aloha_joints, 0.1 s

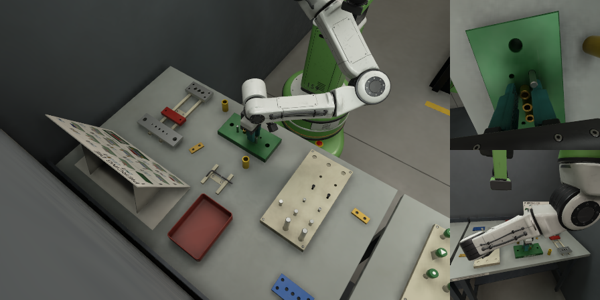R joints -79 60 113 122 -52 -89 40, 609 27 40, 0 1 -100, 100 0 0, 23. Torso joints 534. Base. Camera 1155 396 993, -38 -37 -85, -62 79 -6
[-1.375, 1.042, 1.978, 2.129, -0.912, -1.553, 0.693, 0.24, 0.534, 0.000, 0.000, 0.000]

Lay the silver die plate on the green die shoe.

[-1.367, 1.057, 1.945, 2.164, -0.942, -1.587, 0.674, 0.24, 0.534, 0.000, 0.000, 0.000]
